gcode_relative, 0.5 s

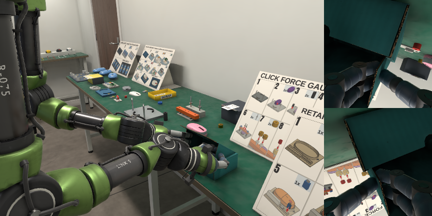R 532 -8 81, 78 54 -33, -46 84 28, 0, tips 0 -8 144, 12 5 145, -12 8 146. L 493 133 82, 94 -6 -33, -4 96 -27, 0, tips 0 9 144, 12 -5 145, -12 -7 146. Base. Camera 154 -615 505, 30 89 -35, 94 -33 -5

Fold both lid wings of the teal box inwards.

T2 G91 G1 X0.0 Y0.0 Z0.0 A0.0 B0.0 C0.0 S5.0
T2 M100 (thumb) 0.0 11.8 3.5
T2 M100 (index) 0.0 -11.4 3.7
T2 M100 (middle) 0.0 -14.2 4.9
